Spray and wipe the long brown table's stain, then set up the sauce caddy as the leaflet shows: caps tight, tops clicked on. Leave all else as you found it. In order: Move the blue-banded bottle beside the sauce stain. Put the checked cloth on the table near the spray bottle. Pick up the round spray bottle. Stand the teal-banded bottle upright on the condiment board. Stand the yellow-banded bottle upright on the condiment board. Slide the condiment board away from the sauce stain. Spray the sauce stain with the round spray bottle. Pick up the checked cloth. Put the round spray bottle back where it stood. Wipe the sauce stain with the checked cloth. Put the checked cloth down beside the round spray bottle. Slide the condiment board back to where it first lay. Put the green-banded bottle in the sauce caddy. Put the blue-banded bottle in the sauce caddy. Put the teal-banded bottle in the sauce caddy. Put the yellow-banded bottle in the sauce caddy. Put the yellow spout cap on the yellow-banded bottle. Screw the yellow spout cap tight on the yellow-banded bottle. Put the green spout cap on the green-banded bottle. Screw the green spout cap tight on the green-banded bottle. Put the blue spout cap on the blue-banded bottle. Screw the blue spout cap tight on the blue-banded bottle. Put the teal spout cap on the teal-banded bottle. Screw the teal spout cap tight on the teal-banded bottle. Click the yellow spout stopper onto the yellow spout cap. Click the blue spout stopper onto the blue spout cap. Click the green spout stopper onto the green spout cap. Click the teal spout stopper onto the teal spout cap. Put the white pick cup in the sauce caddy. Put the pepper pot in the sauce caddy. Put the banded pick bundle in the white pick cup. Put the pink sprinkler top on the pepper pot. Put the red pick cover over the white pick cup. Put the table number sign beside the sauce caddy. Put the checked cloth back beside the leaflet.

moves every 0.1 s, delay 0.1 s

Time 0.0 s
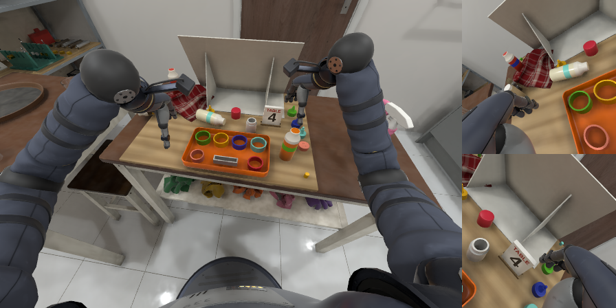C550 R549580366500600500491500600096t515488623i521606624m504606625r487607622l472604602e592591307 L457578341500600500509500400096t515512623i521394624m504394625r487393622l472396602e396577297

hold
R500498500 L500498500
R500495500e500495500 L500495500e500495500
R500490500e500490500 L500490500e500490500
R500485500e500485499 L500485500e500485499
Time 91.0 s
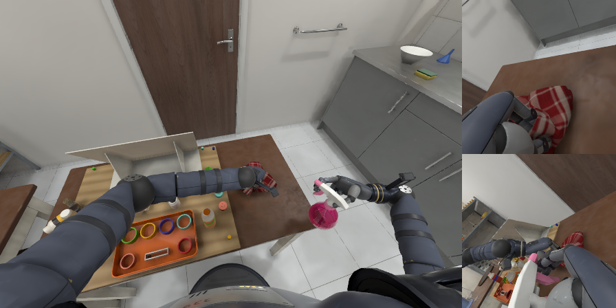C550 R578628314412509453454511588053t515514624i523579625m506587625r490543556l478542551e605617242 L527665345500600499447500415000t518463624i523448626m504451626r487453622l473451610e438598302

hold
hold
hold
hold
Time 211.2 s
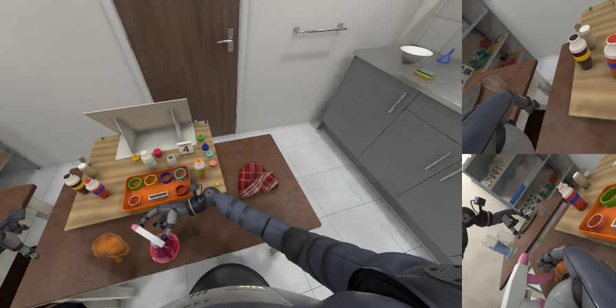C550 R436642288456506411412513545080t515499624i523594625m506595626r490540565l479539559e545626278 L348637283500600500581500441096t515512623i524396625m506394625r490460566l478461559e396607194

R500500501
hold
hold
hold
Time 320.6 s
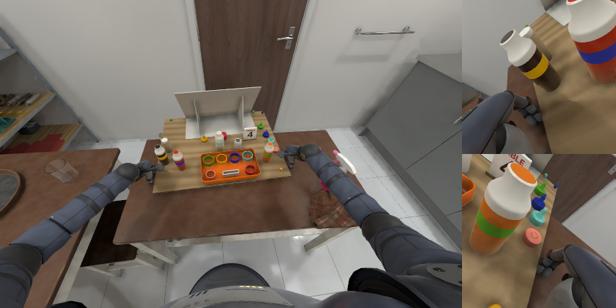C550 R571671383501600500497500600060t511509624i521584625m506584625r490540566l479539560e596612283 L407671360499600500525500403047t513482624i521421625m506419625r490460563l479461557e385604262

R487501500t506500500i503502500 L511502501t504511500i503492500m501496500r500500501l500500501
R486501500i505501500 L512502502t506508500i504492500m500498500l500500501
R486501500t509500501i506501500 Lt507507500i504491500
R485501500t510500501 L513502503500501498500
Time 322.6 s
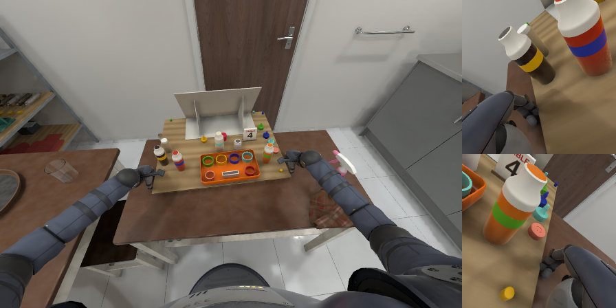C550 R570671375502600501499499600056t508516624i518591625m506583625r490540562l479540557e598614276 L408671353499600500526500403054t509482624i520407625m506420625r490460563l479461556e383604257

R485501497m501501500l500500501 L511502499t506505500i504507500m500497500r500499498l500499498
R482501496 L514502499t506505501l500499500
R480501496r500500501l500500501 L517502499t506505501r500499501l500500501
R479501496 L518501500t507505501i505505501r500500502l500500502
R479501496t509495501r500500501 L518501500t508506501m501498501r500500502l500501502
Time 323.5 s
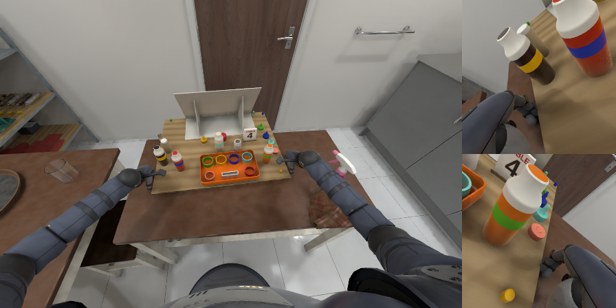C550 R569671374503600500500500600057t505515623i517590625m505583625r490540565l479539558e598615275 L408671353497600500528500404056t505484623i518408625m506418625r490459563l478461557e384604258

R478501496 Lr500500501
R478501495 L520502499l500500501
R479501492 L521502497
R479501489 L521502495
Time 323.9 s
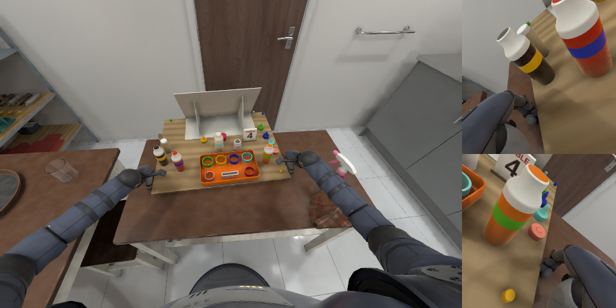C550 R569671374503600501500499600057t504515623i516590625m505583625r490540565l479539558e598615275 L408671353497600500528501404056t504483623i517407625m506417625r490459564l479461558e384605257

R479501486 L521502492
R479501483 L520502488
R480501481 L519502486
R480501481 L518502486
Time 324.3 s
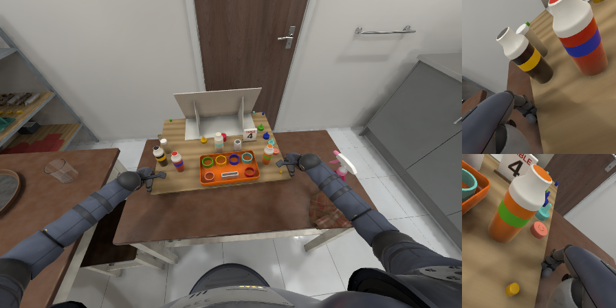C550 R568671370502600500500500600059t504516623i515595624m506584625r490540565l479539558e599615272 L409671351497600500527501404058t503483623i517405624m506416625r490459565l479461559e383604255

R480501481 L519502487
R480501482 L519502487
R481501483 L519502488
R481501487 L519502491m500501500
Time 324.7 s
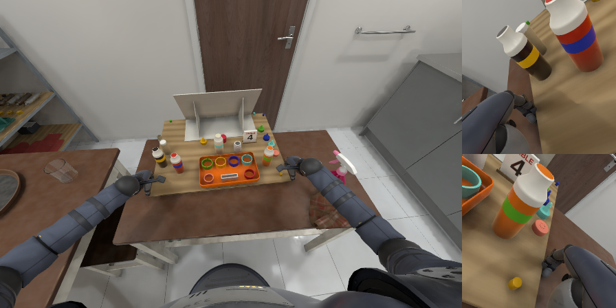C550 R568671365503600501500499600060t503515623i515596624m506584625r490540565l479539558e601615268 L409671346497600500527501404059t502483622i516403624m506415625r490459565l479461559e382604252

hold
hold
Rt512496501i509488501
R482501495t512497501r500500499 L519502498
R487501496l500500499 L513502498
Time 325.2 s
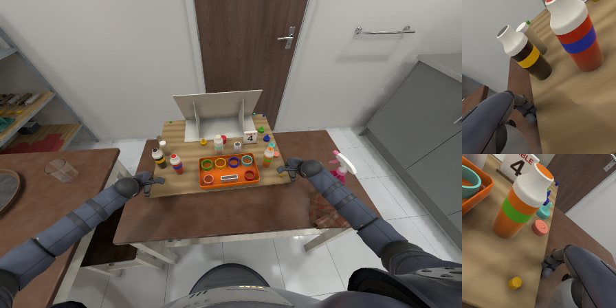C550 R568671364503600501500499600060t503514623i515595624m505584625r490540565l479539558e602616266 L409671345497600500528501404059t502484622i516403624m506416625r490459565l479461559e381603251

R492501498 L507501499
R493501506 L504502506
R492501516 L503502516
R489501524t508500501 L504502525
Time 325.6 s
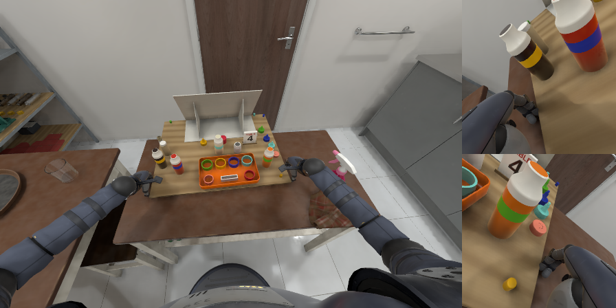C550 R569671366501600500499500600060t508510623i519588625m506583625r490540564l478539557e602615268 L407671347499600500526500404061t506489623i519409625m506417625r490459565l479461559e380603252

R486501528 L506502530t509495501i504503500m500502500r500500499l500500499
R486500521 L508502523t508494501i504498500r500500497l500500498
R487500510 Lt508496501i504495500m500501500l500500497
Rl501500501 Lt507498501m500499500
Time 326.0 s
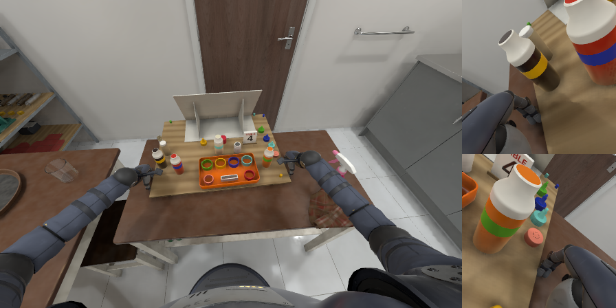C550 R569672374502600500498500600056t510509624i519577625m507583625r490540564l478539557e598614276 L406671355498600500526500403053t508489624i519423625m506419625r490459563l479461557e383604258

Rt505501501i505507501r500500501 Lt507500501
R487500503l500500501 Lm500498501r500500501l500500501
R484500503 L513502506i504492501
R482500502t505501500 L516502506t507501501r500500502
R479500502 L519502506m500498500l501500501
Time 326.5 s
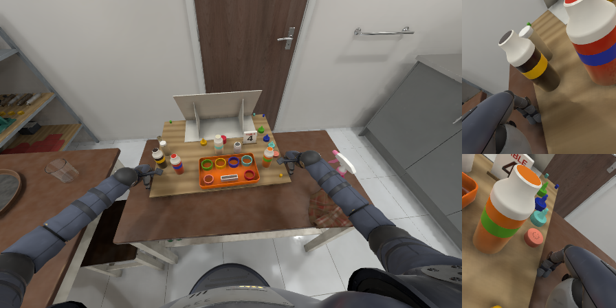C550 R569671375502600500498500600057t510509624i519578625m507584625r490540565l479539559e598615276 L406671355498600500526500403054t508489624i519422625m506418625r490459563l478461557e384604259

R477501502i505506500 L521502506
R475500502 L523502506r500500501l500500501
R474500502 L523502506
R473500503 L524502507l500500501
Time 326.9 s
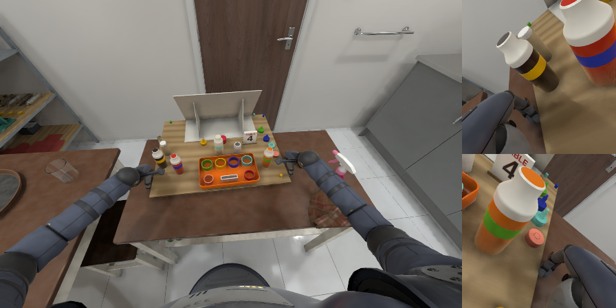C550 R568672374503600500499500600056t507510623i517578625m506584625r490540565l479539559e597615276 L406671355497600499527500404054t504488624i517421625m506416625r490459564l479461558e384605259

R473500502 L524502507t511502501
R472500500 L525502505
R472500498 L525502503
R472500495 L525502500
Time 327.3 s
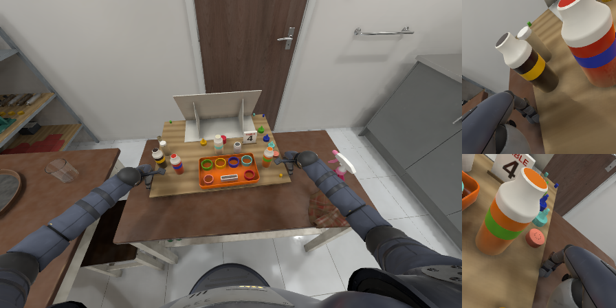C550 R568672374504600500500500600056t505511623i516579625m505585625r490540565l479539559e597616276 L407671355496600499528500404054t503487623i516420625m505416625r490459564l479461559e385605259

R472500491 L525502497r500500501
R472500485 L525502493
R473500480 L525502488
R473500476 L525502483
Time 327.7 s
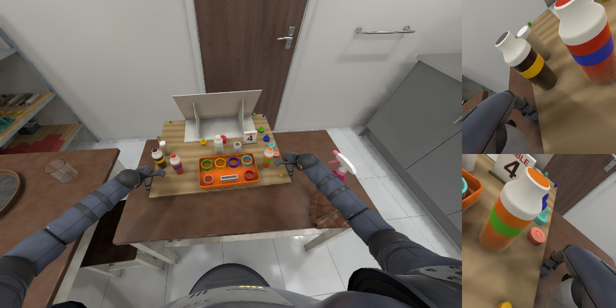C550 R567671370504600500501500600056t503517623i515587625m504589625r490540565l479539559e598616272 L407671352496600500528501404053t502482623i516414625m505413625r490459565l479461559e384605256

R475500473 L522501480
R476500471 L523501479
R476500472 L525501480
R477500473 L527501481
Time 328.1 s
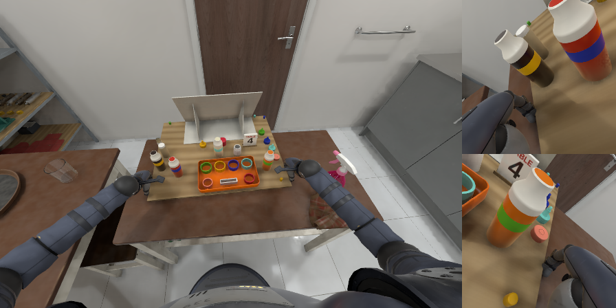C550 R566671362503600500501500600058t502516622i513593624m505586625r490540565l479539559e601617265 L408671345496600500528501404057t500482622i515406624m505415625r490459565l479461559e382604250

R477500475 L527501482
R476501476 L527501483
R476501477 L527501484
R476501480 L526501487
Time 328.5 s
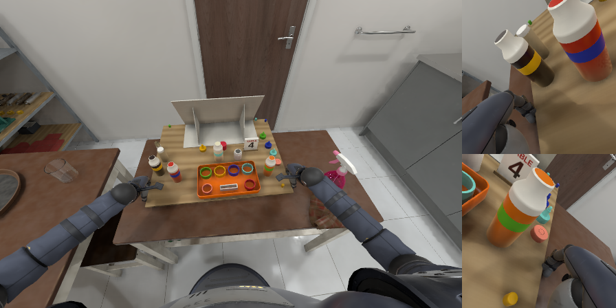C550 R567671355504600500502500600059t502516622i513593624m504586625r490540565l479539559e604616259 L408671339496600500528501404057t498482622i514405624m504414625r490459565l479461559e379603246

R475501483 L527501490
R475501488 L527501493
R476501491
hold
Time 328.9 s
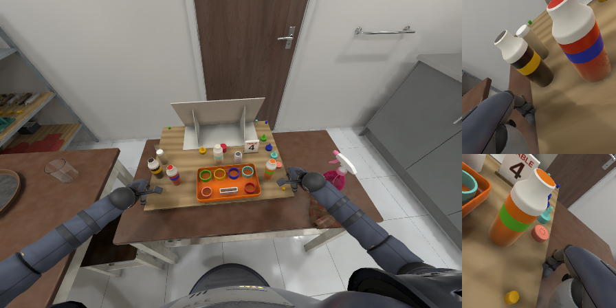C550 R566671350503600501501499600059t501515622i512594623m505585625r490540565l479539559e605616256 L409671335496600500528501404057t497481622i513404624m505415625r490459565l479461559e378602243

hold
R477501492 L525502497
R476501490 L526502495
R476501487 L526502492
R476501483 L526503489
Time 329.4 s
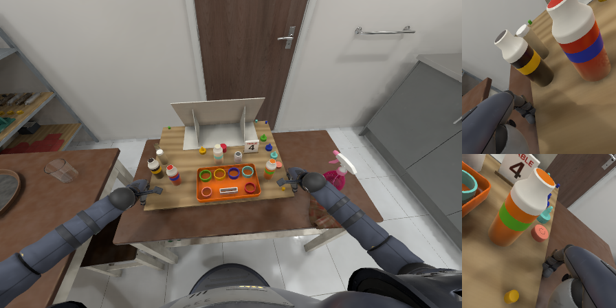C550 R567671350504600501502499600059t501516622i512595623m503585625r490540565l479539559e605616255 L409671335496600500529501404057t497481622i514403624m504415625r490459565l479461559e378602243

R478501479 L526503485
R478501477 L525502482
R478501474 L526502479
R478502471 L526503477
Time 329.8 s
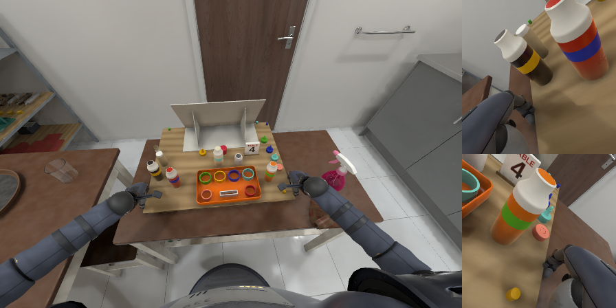C550 R567671345504600501502499600059t501516622i512596623m504584625r490540565l479539559e607615251 L409671330496600500528501404057t496481621i513402623m504416625r490459565l479461559e377601240

R479502468 L526503475
R479502467 L526503474
R479502467 L526503474
R479502468 L526503474
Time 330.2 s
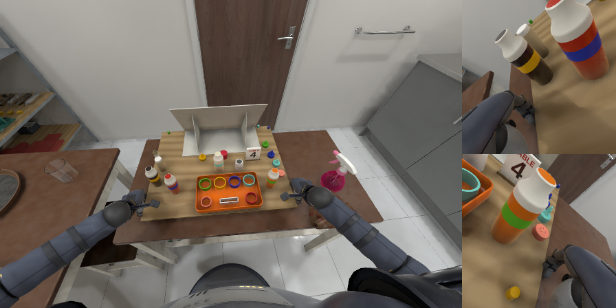C550 R567671336504600501502499600059t501516622i512597623m503584625r490540565l479539559e610613243 L410671322496600500528501404057t496480621i513401623m504416625r490459565l479461559e375598235

R479502468 L526503475
R479502469 L525503476
R479502471 L525503477
R479502474 L525503479
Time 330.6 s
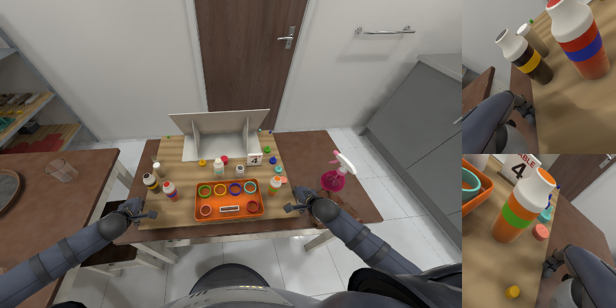C550 R568671326504600501502499600059t501516622i512597623m503584625r490540565l479539559e612610235 L410671314496600500528501404056t495480621i513401623m504416625r490459565l479461559e373595229

R479502477 L525503482
R479502480 L525503484
R479502482 L524503486
R479502484 L524503488
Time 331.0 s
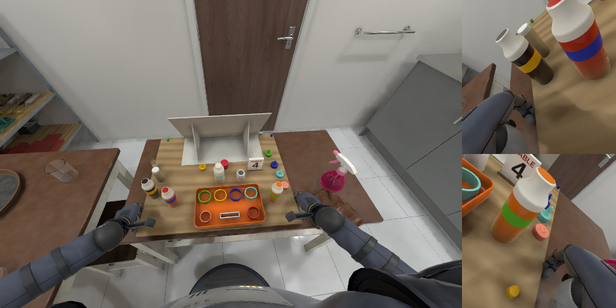C550 R569671320504600501502499600059t502516622i512597623m503585625r490540565l479539559e613608230 L410671308496600500528501404056t495480621i513401623m504416625r490459565l479461559e371592226

R479502487 L524503491
hold
hold
R480502491
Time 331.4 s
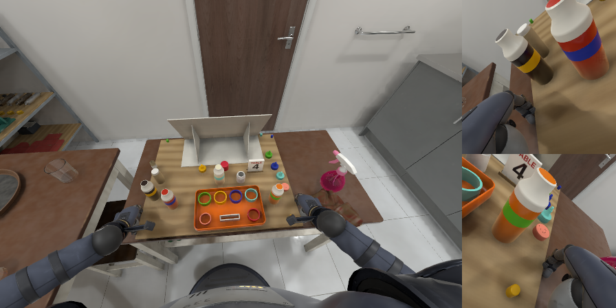C550 R569671318504600501501499600059t502516622i512597623m504584625r490540565l479539559e613608228 L410671307496600500528501404057t495480621i514401623m504417625r490459565l479461559e371591225

hold
R484502492 L518503494
R492503493 L510504494
R500503494 L502504494
R507503495 L495505494
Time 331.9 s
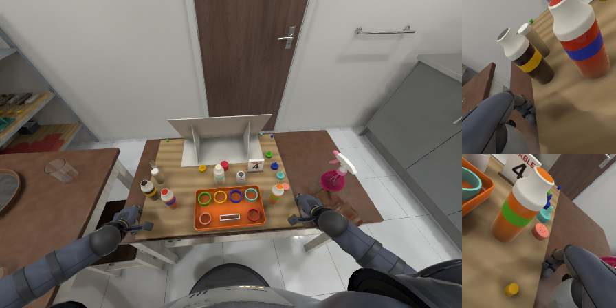C550 R569671318503600501500499600060t505516623i514597623m504584625r490540565l479539559e615606228 L410671306497600500527501404057t498481622i515401623m505417625r490459565l479461559e370590225

R512504497 L490505494
R517503499 L485504495
R516503500 L486505496
R509503501t498497500m500501500r500500501l500500501 L491505498
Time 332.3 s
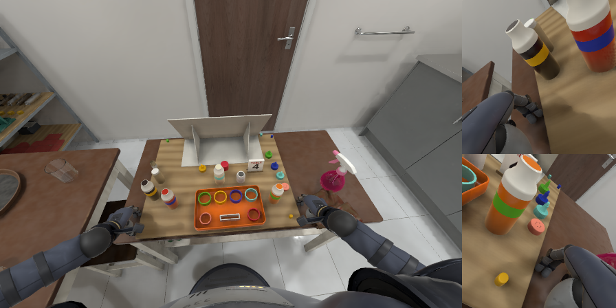C550 R575671318500600501497499600058t517511624i523585625m507584625r490540565l479539559e620601229 L405671306500600500524500403054t515484624i523413626m506417625r490459565l479461559e368584225

hold
Rt497498500 L497505498
hold
Rt496498500m499502501
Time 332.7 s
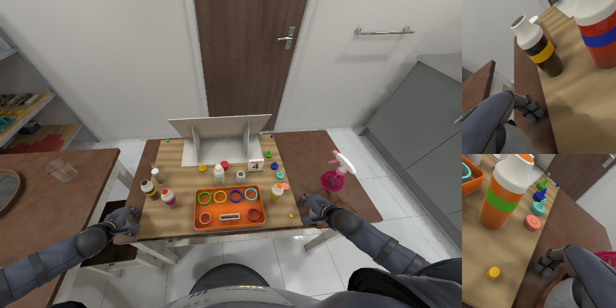C550 R577672318500600500497500600059t517510624i524584625m507584625r490540566l478539560e621599230 L403671305501600500524500403057t518487625i524414626m506417625r490459565l479461559e367582225

R501498500 L497501499
R502490500t495498500 L497493499
R502483500t499500500 L497484500
R503480499t501501500m501499500 L498479500t500501500i500502500m500499500r500500501l500500501
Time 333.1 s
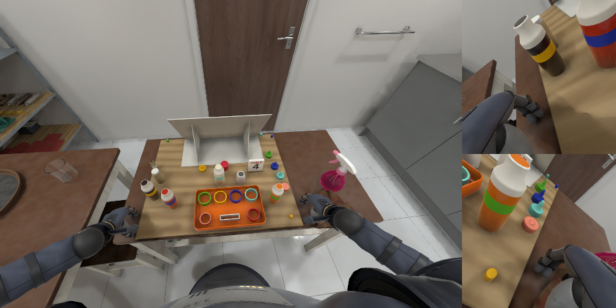C550 R577669318500600500496500600062t513508624i524584625m506585626r490540566l478539560e622597229 L403669305500600500524500403059t515490625i524414626m506416625r490459565l479461559e366581225

R502475500t502501500 L504476503500504500500t500501500
R500467501500499500500t502501500e515476508 L513471508500510500500i500501500
R493463503500494500500i500501500 L521469513500515500500t500501500
R485462507499487500500 L525471515500518500500
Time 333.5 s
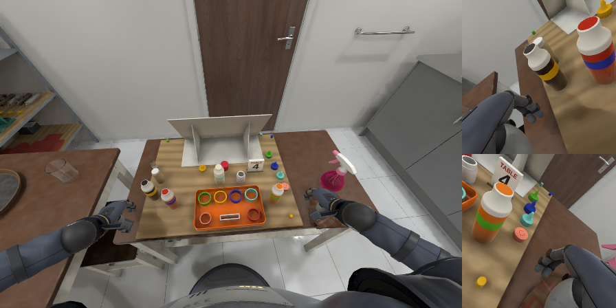C550 R577657318500600501495499600061t515509624i524584625m507584626r490540566l478539560e627590231 L406658307500600500515500401060t515490625i524415626m506415625r490459566l479461560e363573227

R477464510499481500500t500499500m500501499 L527473516500519500500t500502500i500499500m500499501
R470466513500476500500 L527473516500520500500t500501500
R467468513500473500500i500501500m500502500 L527474516499520500500t500501500i500499500m500499500
R468468514500472500500 L527474515499519500500
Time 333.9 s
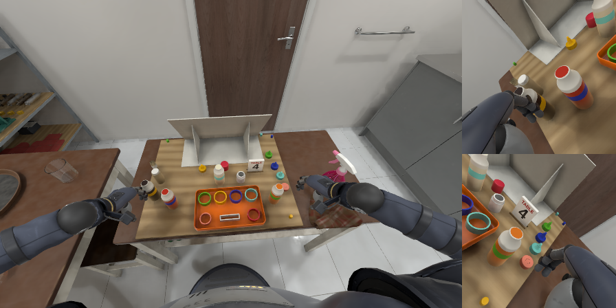C550 R567642322501600500465500594062t515508624i524585625m507585625r490540566l478539560e633577244 L417646314499600500486500401062t515492625i524415626m506414626r490459566l479461560e363572231

R468468515500472500500t500499500i500502500 L527474515500519500500t500501500i500499500m500499500
R467468515499472501500 L527473515500520499500m500499500
R467475514499473501500t500498500m500501500 L526474516500520499500t500502500i500499500m500499500
R469488513500475501500 L526476516500519500500i500499500
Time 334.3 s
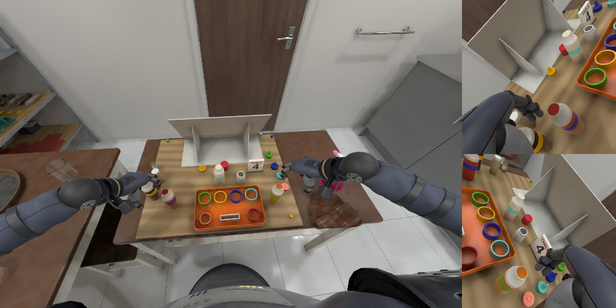C550 R553628328501600500431501572064t515508624i524587625m507586625r490540566l478539560e632579258 L429635320499600499459499409064t515492625i524414626m506414626r490459566l479461560e364577238

R477505509500481501500 L523489513500516500500
R489522505500490500500 L516509509500512500500
R497525501 L509518504500507500500
R500514499 L504510501
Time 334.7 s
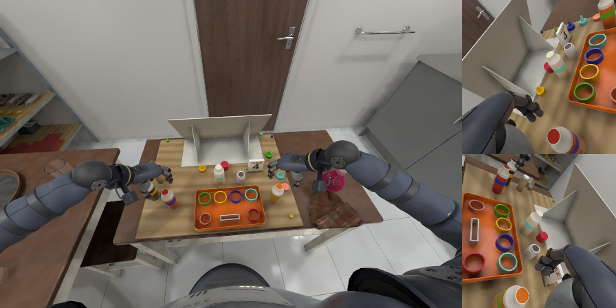C550 R545632331501600499416501554066t515506624i524587625m507587625r490540566l478539560e625589267 L437633325499600499440499420065t515494625i524413626m506413625r490459566l479461560e368584247

hold
hold
R500500500
R501507500
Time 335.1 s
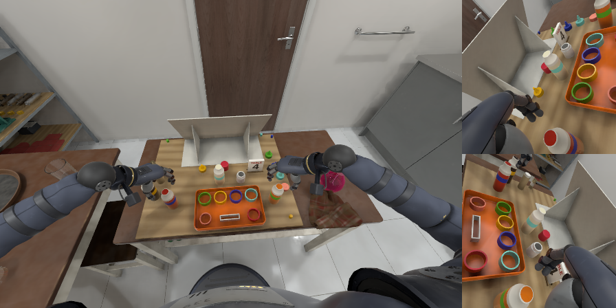C550 R545634331501600500416501555066t515506624i524587625m507587625r490540566l478539560e624590267 L438635325499600500439499420065t515494625i524413626m506413625r490459566l479461560e369585248

R501518501500501501500 L500500500
R501526501
R500527500
R500527500
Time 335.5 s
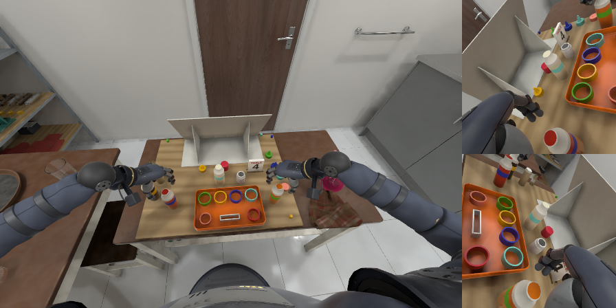C550 R546642332500600499417500555066t515506624i524587625m507587625r490540566l478539560e624593265 L438635325499600500440499420065t515494625i524413626m506413625r490459566l479461560e369585248

R500527500
R500521500
R500510500
R500502499
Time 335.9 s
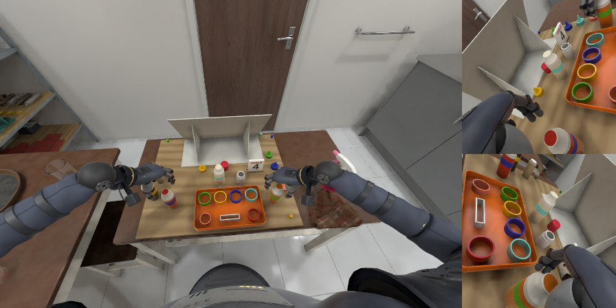C550 R546652332500600500417500555066t515506624i524587625m507587625r490540566l478539560e622596263 L438635325499600500440499420065t515494625i524413626m506413625r490459566l479461560e369585248

hold
Rt500506500i500494500m500495500
hold
Ri500494500m500495500
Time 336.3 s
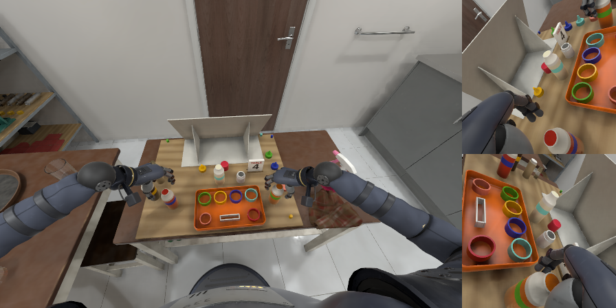C550 R546652332500600500417500555060t515509624i524584625m507585625r490540566l478539560e622597263 L438635325499600500440499420065t515494625i524413626m506413625r490459566l479461560e369585248

Rt500505500i500495500m500495500
Rt500504500i500495500m500495500
Rt500504500i500495500m500495500
Rt500504500i500495500m500495500
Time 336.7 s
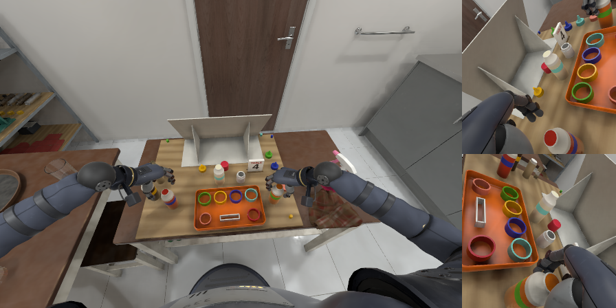C550 R546652332500600500417500555048t515515624i524577625m507578625r490540566l478539560e622597263 L438635325499600500440499420065t515494625i524413626m506413625r490459566l479461560e369585248

Rt500504500i500495500m500495500
Rt500504500i500501500m500495500
Rt500499500m500495500
Rt501500500i500499500m500499500
Rt501508499i500495500m500496499r500500499l501500499
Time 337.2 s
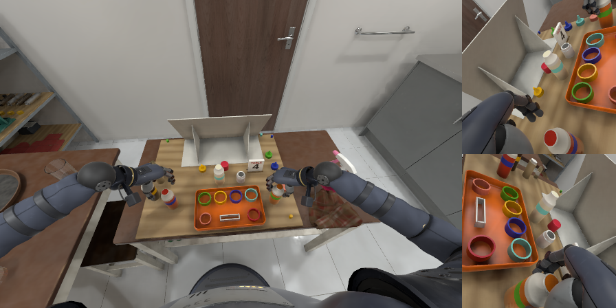C550 R546652332500600500417500555042t515517624i524576625m507572626r490540566l478539560e622597263 L438635325499600500440499420065t515494625i524413626m506413625r490459566l479461560e369585248

Rt501518497i499491499m499493498r500500497l501500497
R500500500t501523495i499489498m499490496
Rr500500497l500500497
Rt501522495i499488497m500489496r500500497l500500498
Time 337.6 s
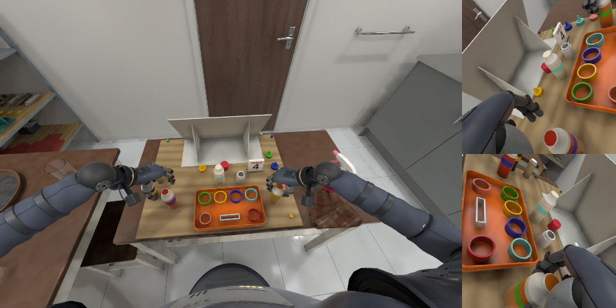C550 R546652332500600500417500555038t515520624i524573625m506571625r490540563l479539557e622597263 L438635325499600500440499420065t515494625i524413626m506413625r490459566l479461560e369585248

Rr500500497l500500498
R499490500m500489497r500500497l501501498
R496472500
R485466500r500501497l500501498
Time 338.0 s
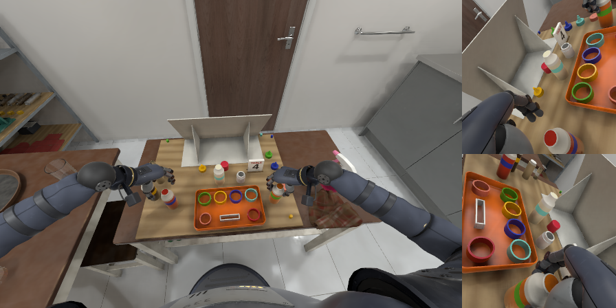C550 R545649331500600500417500555037t515519624i524572625m506571625r490540560l479540554e622596263 L438635325499600500440499420065t515494625i524413626m506413625r490459566l479461560e369585248

R468474499
R454487499
R448494500r499501499l500501498
R446498500
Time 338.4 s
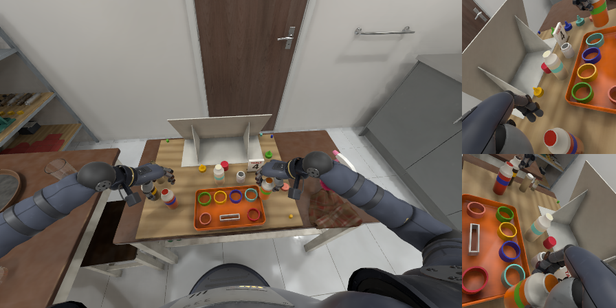C550 R531640331500600500417500555037t515519624i524572625m506571625r491541557l479541552e616601270 L438635325499600500440499420065t515494625i524413626m506413625r490459566l479461560e369585248

R447498499501499500500
R447498499r500501499
R447499499
R446499499
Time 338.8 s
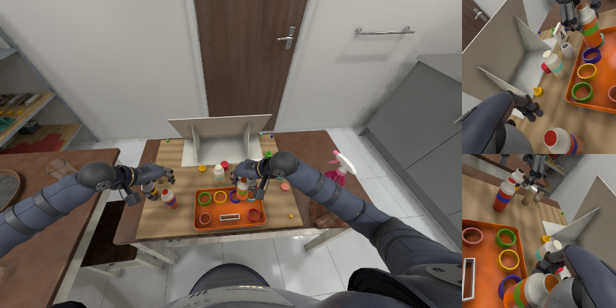C550 R508640331500600500416500555037t515519624i524572625m506571625r490542556l478542551e598612281 L438635325499600500440499420065t515494625i524413626m506413625r490459566l479461560e369585248

R447499499
R447499498
R448499498
R454503499
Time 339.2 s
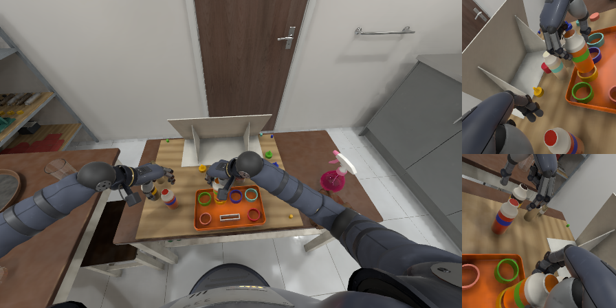C550 R485640331500600500416500555037t515519624i524572625m506571625r490542556l478542551e578618288 L438635325499600500440499420065t515494625i524413626m506413625r490459566l479461560e369585248

R465509499500499500500
R478510500
R491505500 L501500500
R499501500
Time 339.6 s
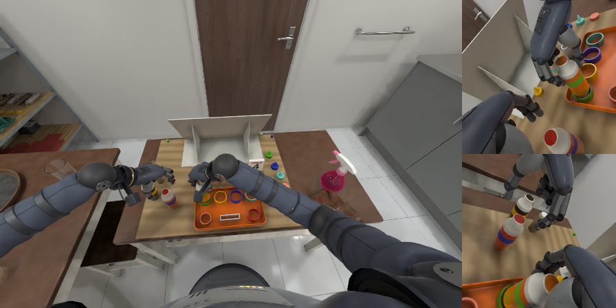C550 R472643330501600500416501554037t515519624i524572625m506571625r490542556l478542551e564619291 L438635325499600500440499420065t515494625i524413626m506413625r490459566l479461560e369585248

hold
hold
hold
hold
R500502500
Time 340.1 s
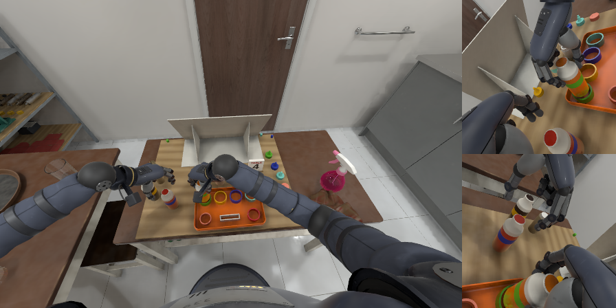C550 R472643330500600500416500554037t515519624i524572625m506571625r490542556l478542551e563619291 L438635325499600500440499420065t515494625i524413626m506413625r490459566l479461560e369585248

R500504500498500500500
R500505500
R500505500
R500505499
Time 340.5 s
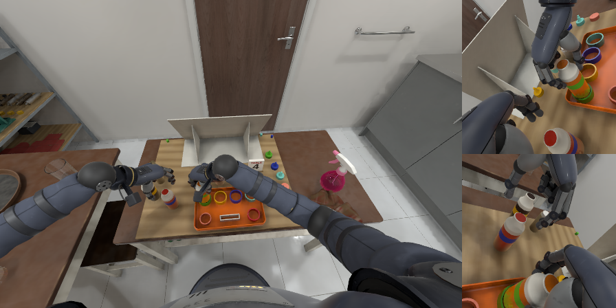C550 R471645331500600498416501554037t515519624i524572625m506571625r490542556l478542551e563619291 L438635325499600500440499420065t515494625i524413626m506413625r490459566l479461560e369585248

R500505500
R500505500
R500506500
R500506500
